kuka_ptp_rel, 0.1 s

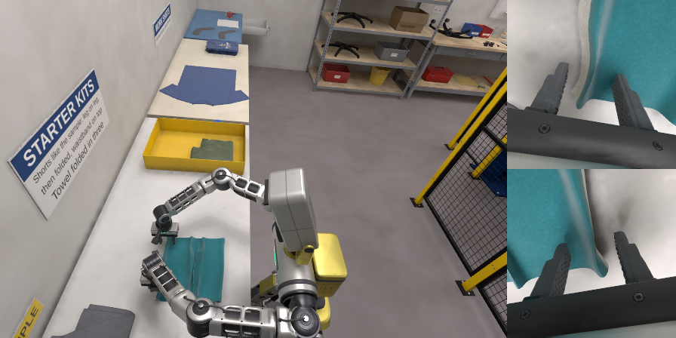R joints 91 31 -112 66 100 -71 -57, 554 -225 831, 0 0 -100, 100 0 0, 50. L joints 87 -1 -108 49 99 -75 -40, 542 -4 831, 0 0 -100, -100 0 0, 50. Torso joints 378. Base. Camera 295 496 2010, -9 -72 -68, -99 3 11

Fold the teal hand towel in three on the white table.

R: GRIP(37.6)
L: PTP_REL {A1 0.07, A2 0.06, A3 0.01, A4 0.20, A5 -0.03, A6 -0.01, A7 0.10}
L: GRIP(37.8)
